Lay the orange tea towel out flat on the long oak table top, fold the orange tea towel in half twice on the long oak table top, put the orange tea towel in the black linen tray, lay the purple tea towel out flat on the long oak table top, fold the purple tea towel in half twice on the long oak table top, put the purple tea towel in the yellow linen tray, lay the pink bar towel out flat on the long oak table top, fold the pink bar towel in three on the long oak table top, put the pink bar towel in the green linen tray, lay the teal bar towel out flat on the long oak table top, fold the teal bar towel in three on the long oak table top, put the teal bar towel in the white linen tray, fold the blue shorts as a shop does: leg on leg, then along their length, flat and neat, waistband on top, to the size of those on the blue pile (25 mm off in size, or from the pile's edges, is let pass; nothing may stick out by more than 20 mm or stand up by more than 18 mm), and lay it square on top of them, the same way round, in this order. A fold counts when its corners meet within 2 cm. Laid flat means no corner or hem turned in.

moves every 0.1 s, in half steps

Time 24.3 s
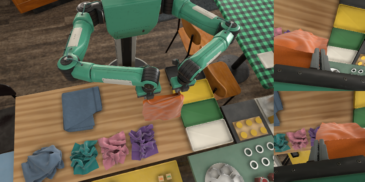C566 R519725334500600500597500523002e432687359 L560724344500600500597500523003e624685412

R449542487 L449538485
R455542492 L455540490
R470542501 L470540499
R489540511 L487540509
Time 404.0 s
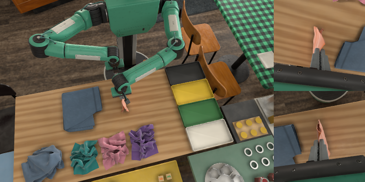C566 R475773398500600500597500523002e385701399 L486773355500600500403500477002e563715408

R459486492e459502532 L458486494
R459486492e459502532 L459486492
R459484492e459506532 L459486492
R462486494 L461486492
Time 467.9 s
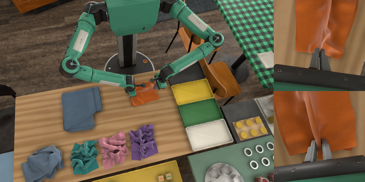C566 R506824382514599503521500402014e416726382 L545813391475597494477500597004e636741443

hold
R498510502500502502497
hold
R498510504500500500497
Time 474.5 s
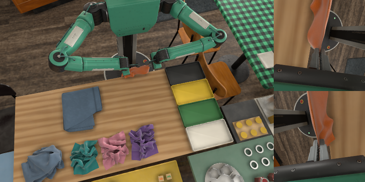C566 R492800423505592538521536409004e403717386 L535795431471591529478464591004e639736445

R483502555527500507500 L489504551528502505500
R485506553525498507500 L489506547528500505500
R489520535520498506500e509524495 L495520532520500504500
R492534515 L499536514512500503500
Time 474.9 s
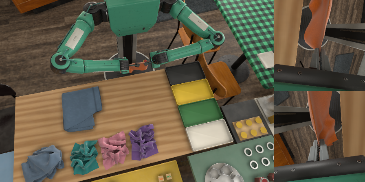C566 R490803432502585552520551416004e404722386 L533799439468584543480449584004e638741445

R495542506506500503500 L502546504506500501500
R496544502506500503500 L504546502504500500500
R499528486 L507528487504500500500
R503510470502500500500 L511512473
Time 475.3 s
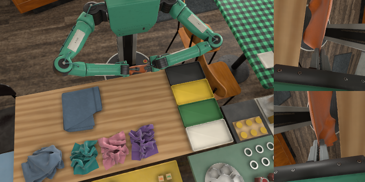C566 R491810430501584555520553418004e406727385 L534806436467582546480446582004e637747446

R506504462502500502500 L513504465502502498500
R506504462504500502500 L513502465502502498500
R506502462 L511502465504500500500e493494489
R504502462502500500500 L512502463504500500500
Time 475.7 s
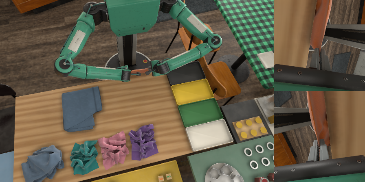C566 R493811421501582557519555419004e407729385 L536807429466581548481444581004e636746444

R506500460504498502500 L512502459504500500500
R508500457506498503500 L512502457504500500500
R508500457506500503500e519502494 L514502457506502501500
R506500456506500503500 L512502457506502501500
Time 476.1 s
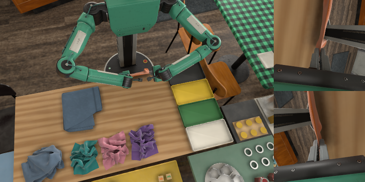C566 R495811412500580560519559421004e409730384 L538808419466579551482441579004e633747442

R506500456506500503500 L512502457506500499500
R506502456506500503500 L512502459506500499500
R506508458508500503500 L512506461508500501500
R508512459510500503500 L512514461510500503500
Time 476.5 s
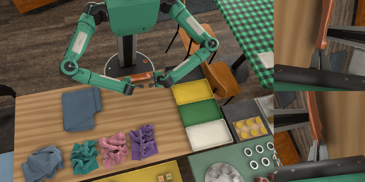C566 R497813403499576564518564425004e413732383 L540809410465576555482437575004e630748438

R508516461510498503500 L512518461510500503500
R508516463510500503500 L512518461510500501500
R506516462510500503500 L510518461510502501500
R504516462510500503500 L510518463510502501500
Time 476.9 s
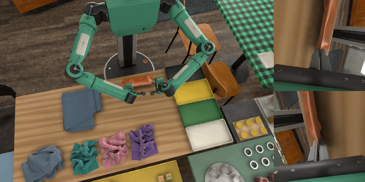C566 R499816395498571570517569430004e419736382 L542813401464570561484431570004e624751435

R504514462 L510516463506500501500
R506510460e533506495 L512512463e472500479
R506508462 L514508463
R506508462 L511508465
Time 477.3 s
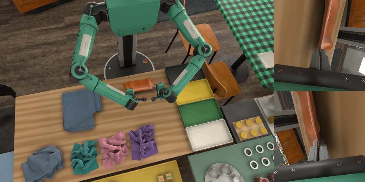C566 R501819386498570571516571431004e425738381 L544816393463569562484429569004e619752431

R506510464 L511510465
R505508466 L511508469
R504504478 L508504481
L505500494
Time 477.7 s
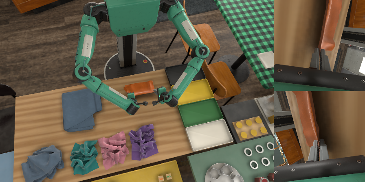C566 R502821381497570571516571431004e430740381 L545817387463569562484429569004e615752428

hold
hold
R496498500500500500514 L502500502500500500515
L502500502500500500514
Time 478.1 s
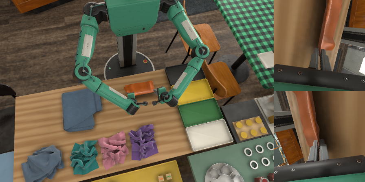C566 R502821381497570571516571431014e430740381 L546817387463569562484429569016e615752428

hold
hold
hold
hold
R503496488 L503498490
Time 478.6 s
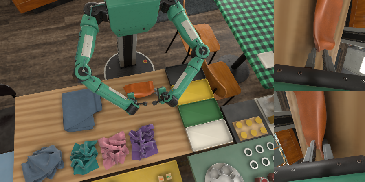C566 R502821380497570571516571431018e429740381 L546818387463569562484429569018e615752428

R506494477 L504496478
R507492469 L507496475
R507494467 L508498477
R507494469 L507498475
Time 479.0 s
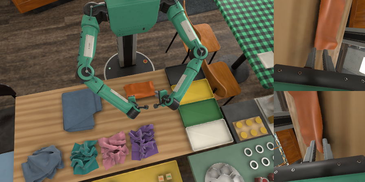C566 R504819373497570571516571431018e434741381 L547817381463569562484429569018e611752426

R507494473 L507498475
R504496484 L505498486
hold
L500498502
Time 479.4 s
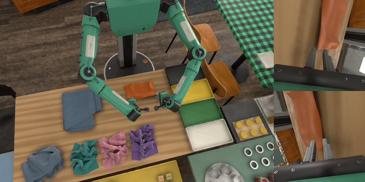C566 R504819370497570571516571431018e437741381 L548817378463569562484429569018e609752424

hold
R500496502498500500540 L500496504498500498540
R496486504486500497540 L499488508486500495540
R489474507473500493540 L497476512473500493540
